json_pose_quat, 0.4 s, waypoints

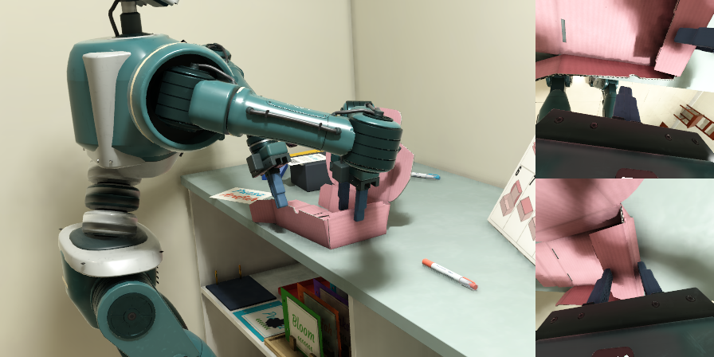R 423 -94 867, -1 21 -98, 9 -97 -21, 45. L 310 9 881, 4 -42 -90, 8 -90 43, 0. Base. Camera -323 -1408 1338, 38 89 -25, 91 -41 -8
{"right": {"position": [0.423, -0.094, 0.867], "rotation": [0.105, -0.993, -0.046, 0.002], "gripper": 0.045}, "left": {"position": [0.310, 0.009, 0.881], "rotation": [0.218, 0.975, 0.044, 0.012], "gripper": 0.000}, "base": [0.000, 0.000, 0.000]}

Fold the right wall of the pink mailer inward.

{"right": {"position": [0.423, -0.094, 0.860], "rotation": [0.101, -0.994, -0.044, 0.004]}, "left": {"position": [0.319, 0.009, 0.861], "rotation": [0.218, 0.975, 0.044, 0.011]}}
